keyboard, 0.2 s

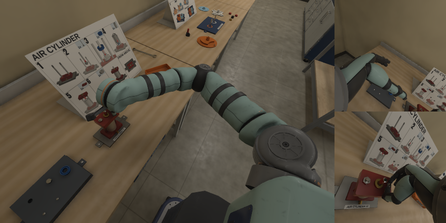R -165 482 340, 0 100 0, -49 0 87, 5, tips 14 25 90, 15 49 92, 5 36 63. L -264 243 0, -7 43 90, 94 -27 20, 81, tips 13 10 103, 18 -89 104, 3 -89 105. Base. Camera 596, 8 81 58, 100 -10 0

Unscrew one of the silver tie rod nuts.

R> a1 q6 x5 thumb 1 8 -2 index 1 -3 -4 middle 0 0 -1
